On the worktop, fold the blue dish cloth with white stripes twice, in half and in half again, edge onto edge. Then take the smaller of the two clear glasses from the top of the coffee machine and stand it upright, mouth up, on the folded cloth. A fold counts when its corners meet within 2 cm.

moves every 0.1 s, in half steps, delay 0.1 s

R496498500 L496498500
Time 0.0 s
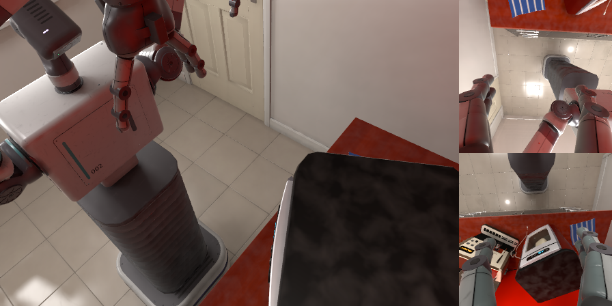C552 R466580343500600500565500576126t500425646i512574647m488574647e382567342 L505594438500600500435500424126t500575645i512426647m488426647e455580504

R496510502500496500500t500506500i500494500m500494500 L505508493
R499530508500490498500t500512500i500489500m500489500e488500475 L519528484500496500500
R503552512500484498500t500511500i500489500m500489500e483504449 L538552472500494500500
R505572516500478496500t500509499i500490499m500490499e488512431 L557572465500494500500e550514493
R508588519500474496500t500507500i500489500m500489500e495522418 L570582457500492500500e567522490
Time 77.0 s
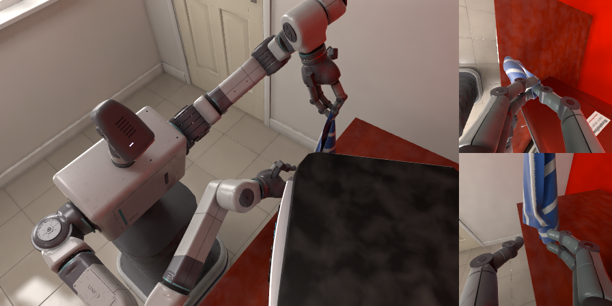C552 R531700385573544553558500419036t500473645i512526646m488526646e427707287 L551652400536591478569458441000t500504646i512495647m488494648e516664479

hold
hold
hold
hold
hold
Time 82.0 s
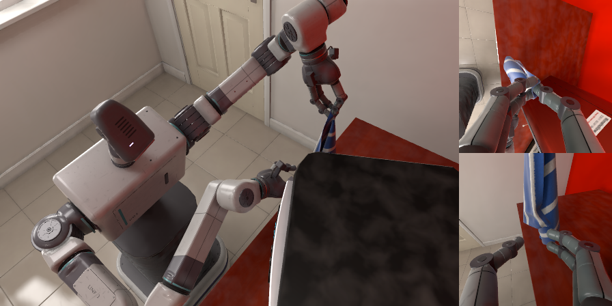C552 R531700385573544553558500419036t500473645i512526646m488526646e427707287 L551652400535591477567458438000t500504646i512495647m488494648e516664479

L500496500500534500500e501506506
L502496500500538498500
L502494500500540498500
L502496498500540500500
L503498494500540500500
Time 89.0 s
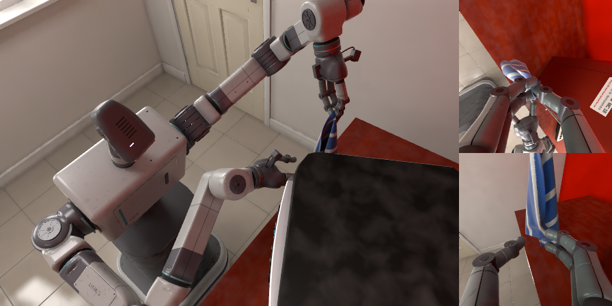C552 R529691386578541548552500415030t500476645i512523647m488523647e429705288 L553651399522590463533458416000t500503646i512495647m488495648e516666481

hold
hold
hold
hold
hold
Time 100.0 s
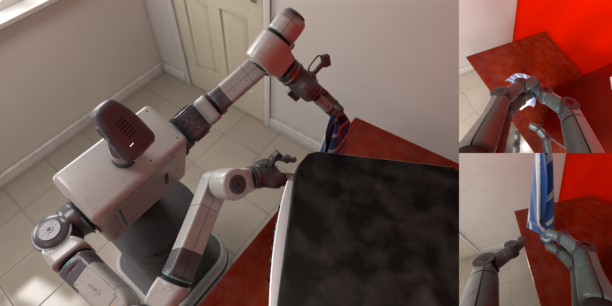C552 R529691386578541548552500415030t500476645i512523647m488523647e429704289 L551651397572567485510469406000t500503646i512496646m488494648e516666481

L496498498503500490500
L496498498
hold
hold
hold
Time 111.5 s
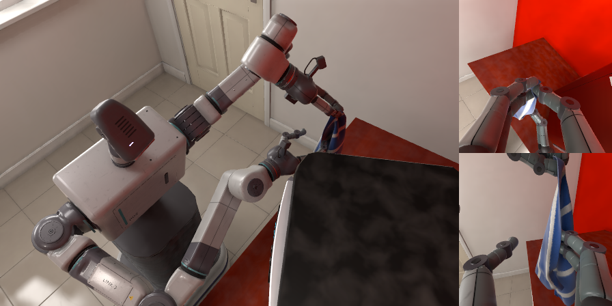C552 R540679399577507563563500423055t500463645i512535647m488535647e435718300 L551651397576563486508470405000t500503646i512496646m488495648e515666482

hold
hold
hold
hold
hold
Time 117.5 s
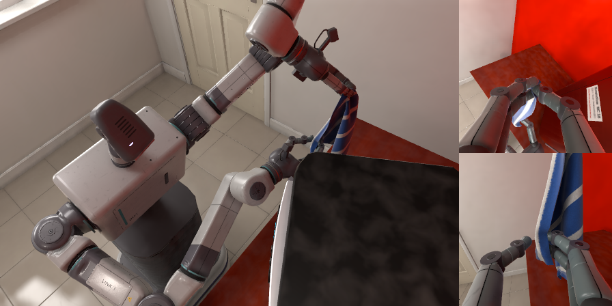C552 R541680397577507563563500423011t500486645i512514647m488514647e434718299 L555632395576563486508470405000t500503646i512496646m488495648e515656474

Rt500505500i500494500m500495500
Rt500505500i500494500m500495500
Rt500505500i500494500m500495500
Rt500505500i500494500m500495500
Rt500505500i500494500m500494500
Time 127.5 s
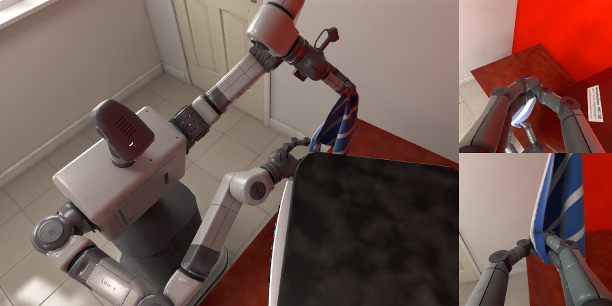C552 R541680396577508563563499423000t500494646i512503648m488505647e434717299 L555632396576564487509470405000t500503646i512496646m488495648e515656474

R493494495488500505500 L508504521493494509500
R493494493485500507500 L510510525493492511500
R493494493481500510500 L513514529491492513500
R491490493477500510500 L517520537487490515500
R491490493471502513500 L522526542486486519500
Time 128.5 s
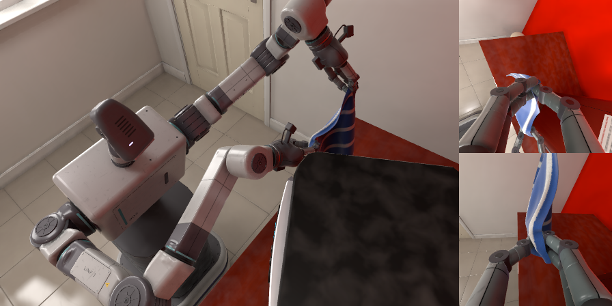C552 R538678392572549550565479427000t500494646i512503648m488505647e433683296 L564647415556582484540457419000t500503646i512496646m488495648e515668484

R489492489465500515500 L510558539482482526500
R489492489467500515500 L509558533482484524500
R489494493469502515500 L506556526484486522500
R491494495473502513500 L504550520488488519500
R492494497477500510500 L501540516489490515500
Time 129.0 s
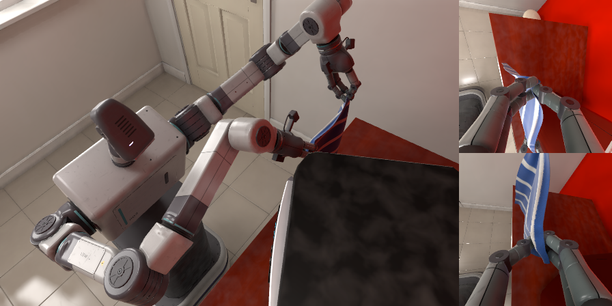C552 R536678389563571531568467435000t500494646i512504648m488505647e434669305 L567663424540589478560456433000t500503646i512496646m488495647e514679492

R493494495483500508500 L499534512491492513500
R493494495486500505500 L495526509493494509500
R494494497488500505500 L494520505495496507500
R496494498492502503500 L494514505497496506500
R496496498
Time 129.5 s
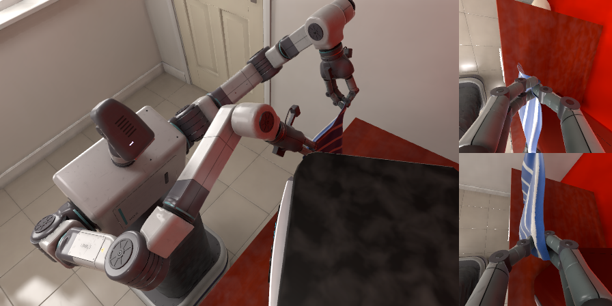C552 R535677388559578521571463440000t500494646i512504648m488505647e435663312 L567672426533591474568458440000t500503646i512496646m488496647e512685496

R496496498498500500500
R496496498
hold
hold
hold
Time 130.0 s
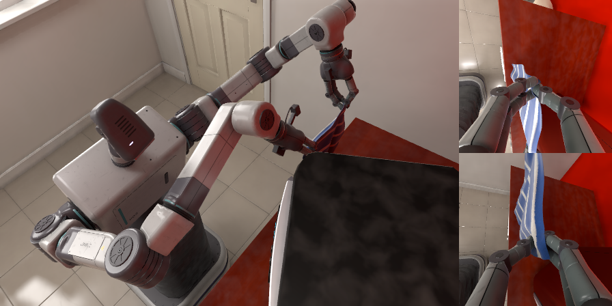C552 R535677388559579519570462440000t500495646i512504648m488505647e435662313 L567672426532591474569459440000t500503646i512496646m488496647e512686496

hold
hold
hold
hold
hold
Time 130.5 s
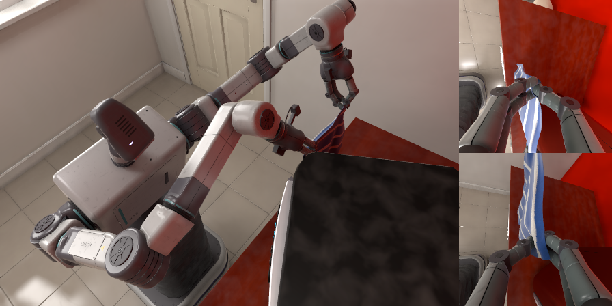C552 R535677388559579519570462440000t500494646i512504648m488505647e435662313 L567672426532591474569459440000t500503646i512496646m488496647e512686496

hold
hold
hold
hold
hold
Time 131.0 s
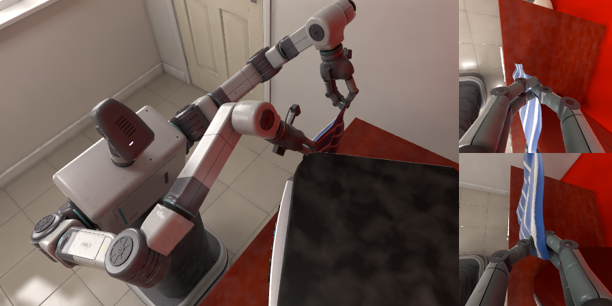C552 R535677388559579519570462440000t500495646i512504648m488505647e435662313 L567672426532591474569459440000t500503646i512496646m488496647e512686496

hold
hold
hold
hold
hold
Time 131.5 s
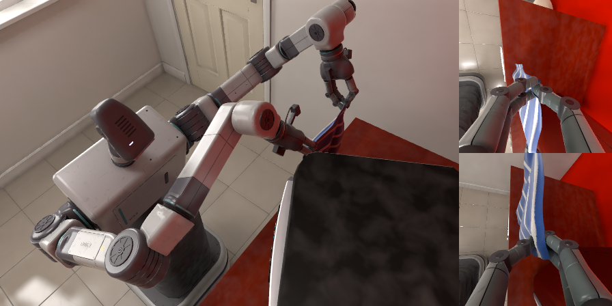C552 R535677388559579519570462440000t500494646i512504648m488505647e435662313 L567672426532591474569459440000t500503646i512496646m488496647e512686496

hold
hold
hold
hold
hold
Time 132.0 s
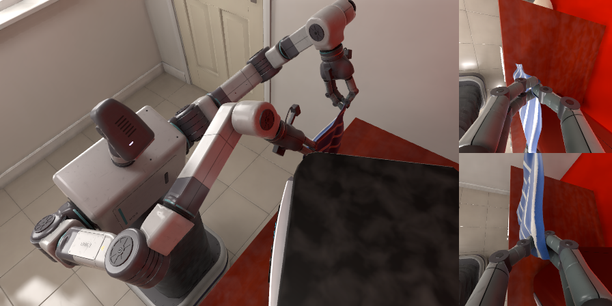C552 R535677388559579519570462440000t500495646i512504648m488505647e435662313 L567672426532591474569459440000t500503646i512496646m488496647e512686496

hold
hold
hold
hold
hold
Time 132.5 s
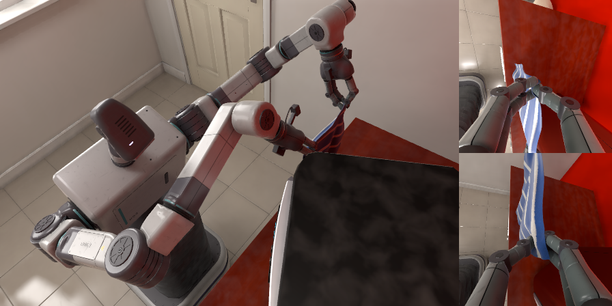C552 R535677388559579519570462440000t500495646i512504648m488505647e435662313 L567672426532591474569459440000t500503646i512496646m488496647e512686496

hold
hold
hold
hold
hold
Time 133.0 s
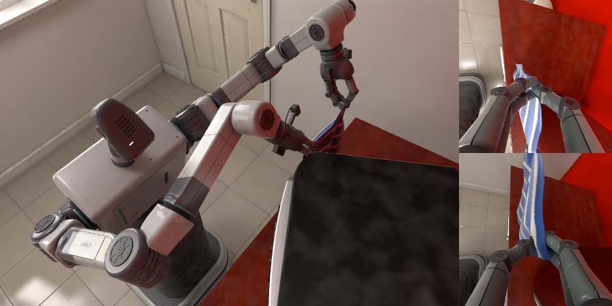C552 R535677388559579519570462440000t500494646i512504648m488505647e435662313 L567672426532591474569459440000t500503646i512496646m488496647e512686496

hold
hold
hold
hold
hold
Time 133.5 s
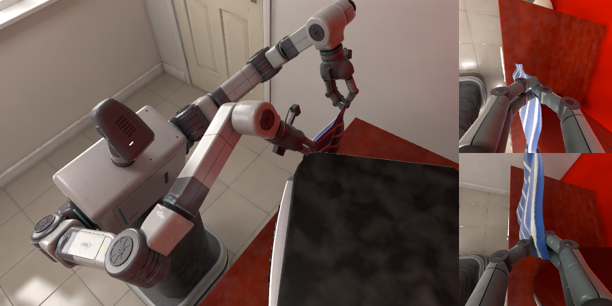C552 R535677388559579519570462440000t500494646i512504648m488505647e435662313 L567672426532591474569459440000t500503646i512496646m488496647e512686496

hold
hold
hold
hold
hold
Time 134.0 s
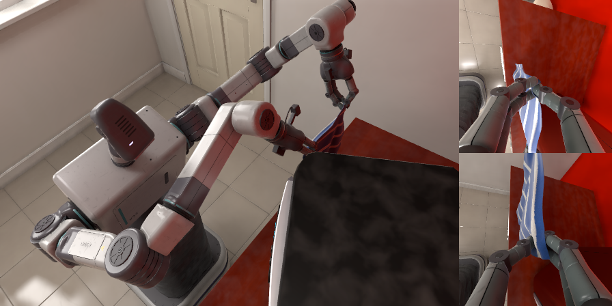C552 R535677388559579519570462440000t500495646i512504648m488505647e435662313 L567672426532591474569459440000t500503646i512496646m488496647e512686496

hold
hold
hold
hold
hold
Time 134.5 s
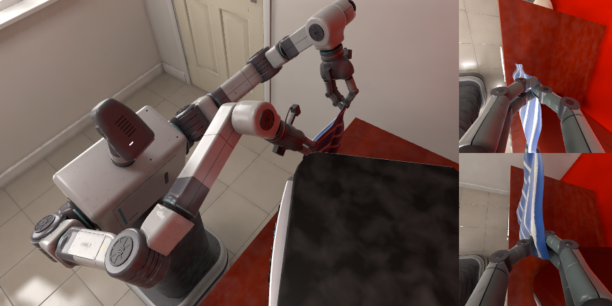C552 R535677388559579519570462440000t500495646i512504648m488504647e435662313 L567672426532591474569459440000t500503646i512496646m488496647e512686496

hold
hold
hold
hold
hold
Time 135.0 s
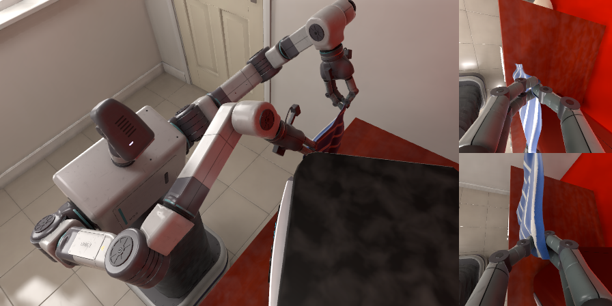C552 R535677388559579519570462440000t500495646i512504648m488504647e435662313 L567672426532591474569459440000t500503646i512496646m488496647e512686496

hold
hold
hold
hold
hold
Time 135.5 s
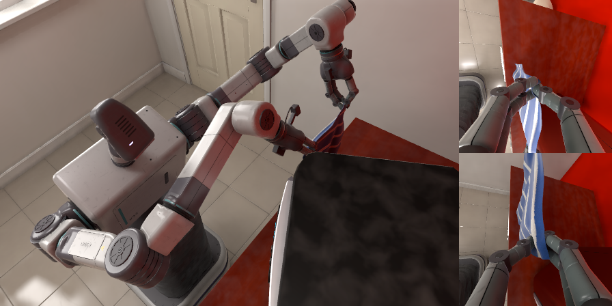C552 R535677388559579519570462440000t500495646i512504648m488504647e435662313 L567672426532591474569459440000t500503646i512496646m488496647e512686496

hold
hold
hold
hold
hold
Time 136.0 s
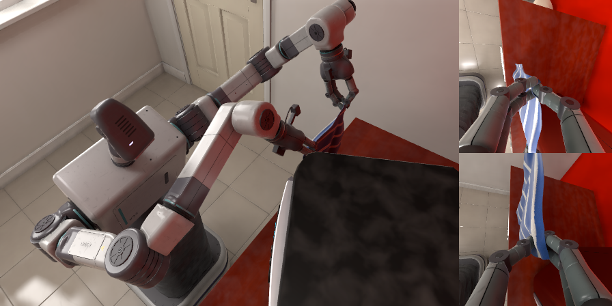C552 R535677388559579519570462440000t500495646i512504648m488504647e435662313 L567672426532591474569459440000t500503646i512496646m488496647e512686496

hold
hold
hold
hold
hold
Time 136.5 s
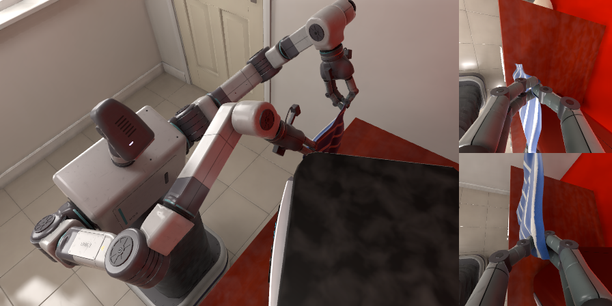C552 R535677388559579519570462440000t500494646i512504648m488504647e435662313 L567672426532591474569459440000t500503646i512496646m488496647e512686496

hold
hold
hold
hold
hold
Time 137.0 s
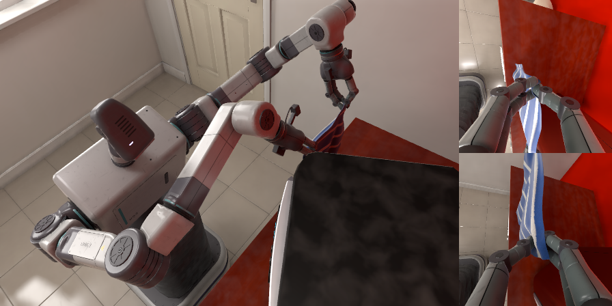C552 R535677388559579519570462440000t500494646i512504648m488504647e435662313 L567672426532591474569459440000t500503646i512496646m488496647e512686496

hold
hold
hold
hold
hold
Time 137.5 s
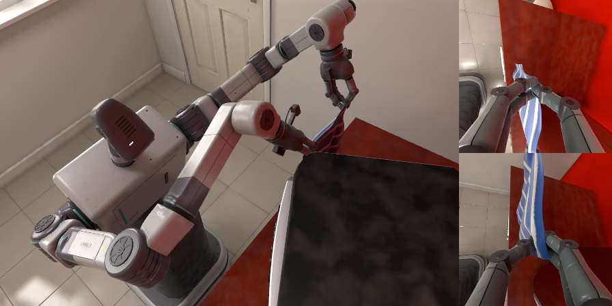C552 R535677388559579519570462440000t500494646i512504648m488504647e435662313 L567672426532591474569459440000t500503646i512496646m488496647e512686496

hold
hold
hold
hold
hold
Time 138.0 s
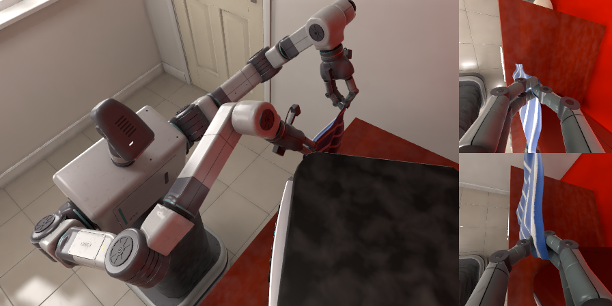C552 R535677388559579519570462440000t500494646i512504648m488504647e435662313 L567672426532591474569459440000t500503646i512496646m488496647e512686496

hold
hold
hold
hold
hold
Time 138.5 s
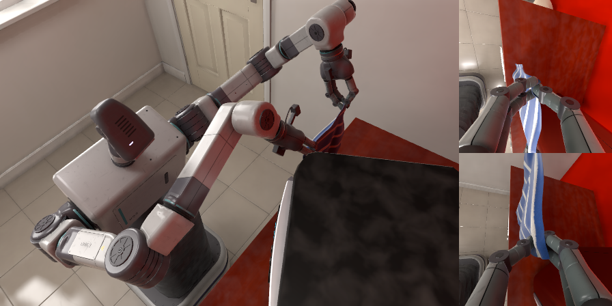C552 R535677388559579519570462440000t500494646i512504648m488505647e435662313 L567672426532591474569459440000t500503646i512496646m488496647e512686496

hold
hold
hold
hold
hold
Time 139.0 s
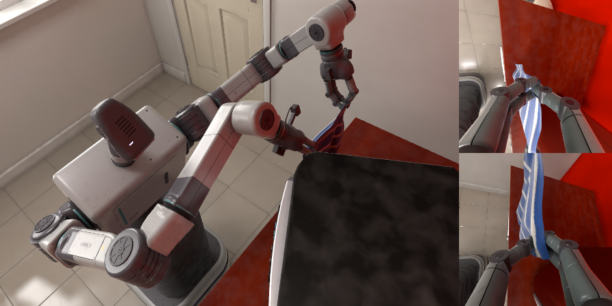C552 R535677388559579519570462440000t500494646i512504648m488504647e435662313 L567672426532591474569459440000t500503646i512496646m488496647e512686496

hold
hold
hold
hold
hold
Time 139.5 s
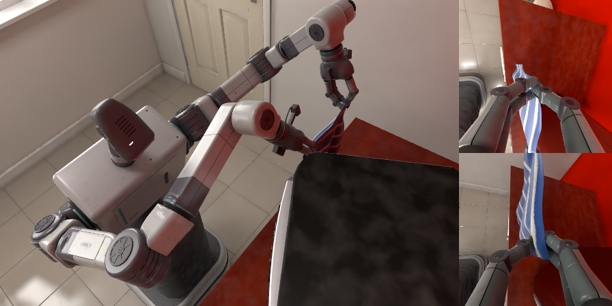C552 R535677388559579519570462440000t500494646i512504648m488504647e435662313 L567672426532591474569459440000t500503646i512496646m488496647e512686496

hold
hold
hold
hold
hold
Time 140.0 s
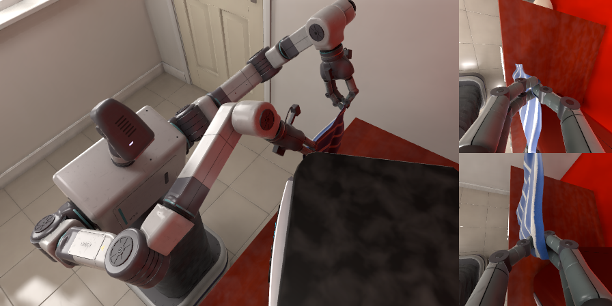C552 R535677388559579519570462440000t500494646i512504648m488505647e435662313 L567672426532591474569459440000t500503646i512496646m488496647e512686496

hold
hold
hold
hold
hold
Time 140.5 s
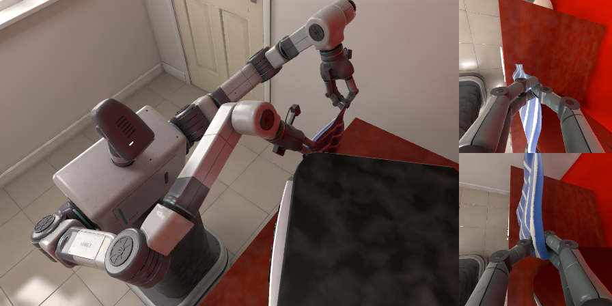C552 R535677388559579519570462440000t500495646i512503648m488504647e435662313 L567672426532591474569459440000t500503646i512496646m488496647e512686496

hold
hold
hold
hold
hold
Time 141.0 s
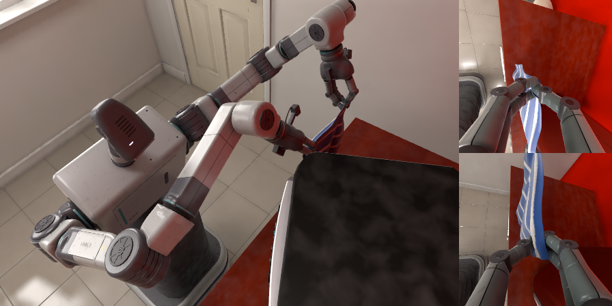C552 R535677388559579519570462440000t500495646i512503648m488504647e435662313 L567672426532591474569459440000t500503646i512496646m488496647e512686496

hold
hold
hold
hold
hold
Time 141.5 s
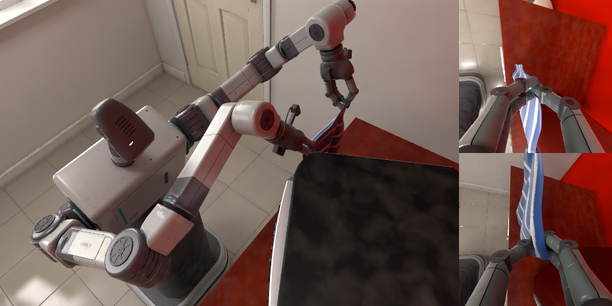C552 R535677388559579519570462440000t500495646i512503648m488504647e435662313 L567672426532591474569459440000t500503646i512496646m488496647e512686496

hold
hold
hold
hold
hold
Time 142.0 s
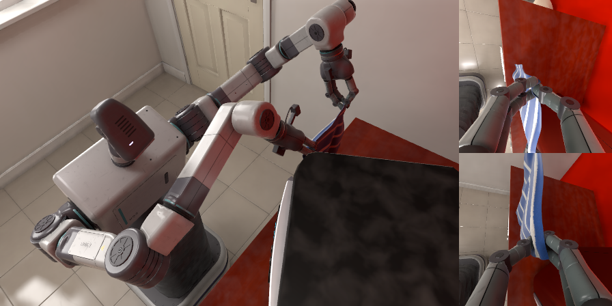C552 R535677388559579519570462440000t500495646i512503648m488504647e435662313 L567672426532591474569459440000t500503646i512496646m488496647e512686496

hold
hold
hold
hold
hold
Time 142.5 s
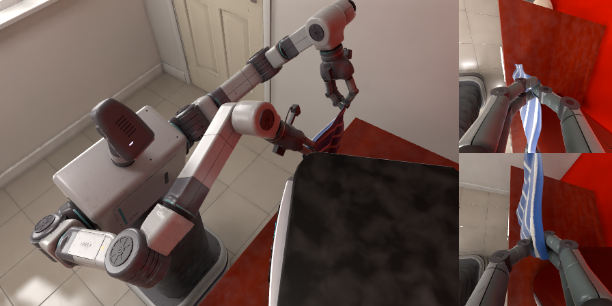C552 R535677388559579519570462440000t500495646i512503648m488504647e435662313 L567672426532591474569459440000t500503646i512496646m488496647e512686496

hold
hold
hold
hold
hold
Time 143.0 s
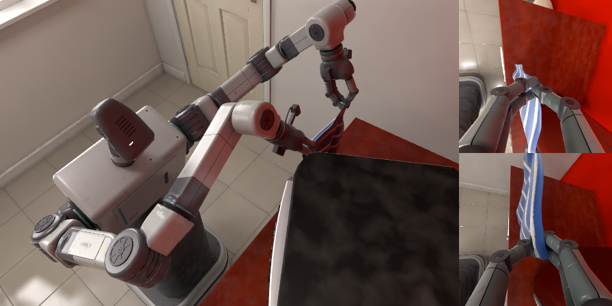C552 R535677388559579519570462440000t500495646i512503648m488504647e435662313 L567672426532591474569459440000t500503646i512496646m488496647e512686496

hold
hold
hold
hold
hold
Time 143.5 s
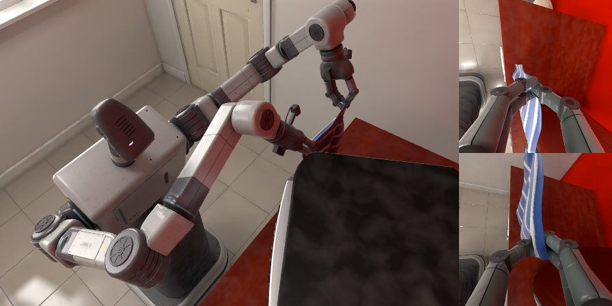C552 R535677388559579519570462440000t500495646i512503648m488504647e435662313 L567672426532591474569459440000t500503646i512496646m488496647e512686496

R515514485495500494500e500502498 L515514489498500498500
R535530471491500489500 L534530477
R543542464487500485500 L543544470498498496500
R541546466487502485500 L541550466498498496500
R535548471485502485500 L537552466495500494500
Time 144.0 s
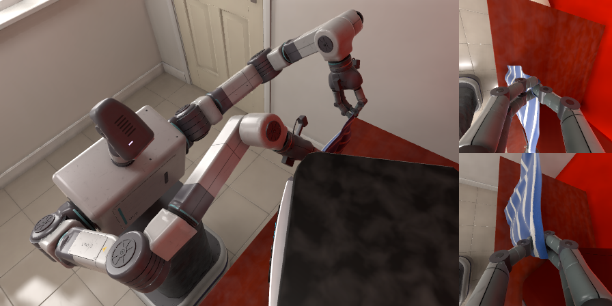C552 R543684382564575514567453443000t500495646i512503647m488504647e435664311 L575680421534590473568457441000t500503646i512496646m488496647e512687496

R530550473485502485500 L533550469
R526552474485502487500 L531552471495500494500
R528554471485504487500e508522499 L531552471495500494500
R531552471485504485500e508516503 L531552471496500496500
R534552473485502485500 L531552471496500496500e505504491
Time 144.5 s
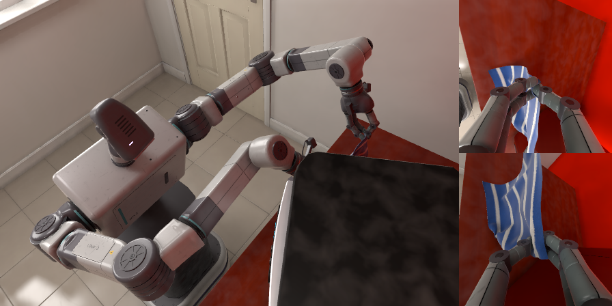C552 R553699374573568502559438449000t500495646i512503647m488504647e437670310 L585695413537588469566452442000t500503646i512496646m488496647e513689496

R534552473485502487500 L533552471495500494500e505500491
R532550473485502487500 L532546473495500494500e505498489
R528552475487502487500 L530548475498500496500e509502485
R524540478489502489500 L526538478498500496500e511500487
R513520485493502493500 L515520485
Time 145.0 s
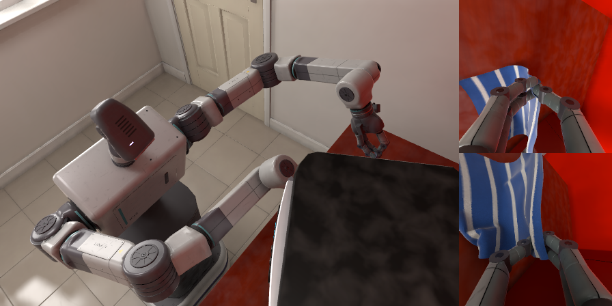C552 R562713367580559492551425457000t500495646i512503647m488504647e439675311 L594709405539586467565449444000t500503646i512496646m488496647e514690494

hold
R494496501
hold
hold
hold
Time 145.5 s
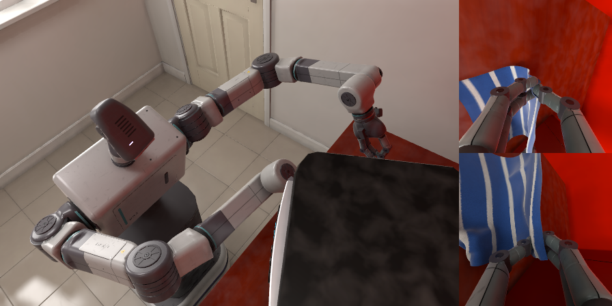C552 R563714366582557490549423458000t500495646i512503647m488504647e440677311 L595711404540585466564448444000t500503646i512496646m488496647e515690493

R498498498
hold
hold
hold
hold
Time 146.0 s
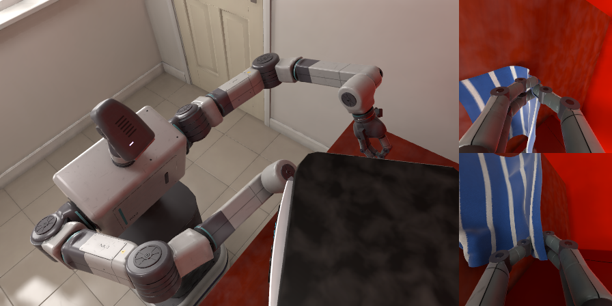C552 R564715366582557490549423458000t500495646i512503647m488504647e440677311 L595711404540585466564448444000t500503646i512496646m488496647e515690493

hold
hold
hold
hold
hold
